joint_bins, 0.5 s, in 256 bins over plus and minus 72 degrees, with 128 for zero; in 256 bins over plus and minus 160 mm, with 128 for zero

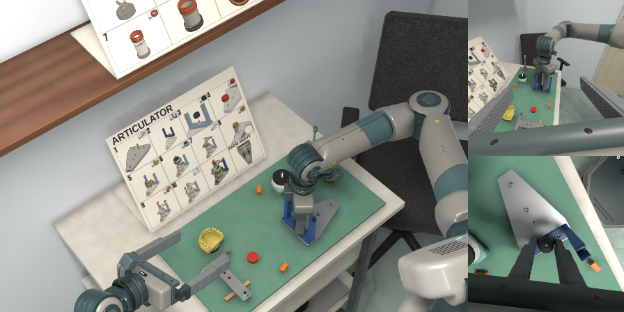R joints 77 57 -85 123 -99 89 -151, 498 -290 50, 0 0 -100, -59 81 0, 34. L joints 55 33 -24 109 -66 81 -17, 537 65 348, -13 -94 -33, -97 5 23, 128. Torso joints 711. Camera 38 586 1522, 39 -51 -77, -81 -59 -2

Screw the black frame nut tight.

128 129 128 128 128 127 130 24 128 128 128 128 128 128 128 255 128
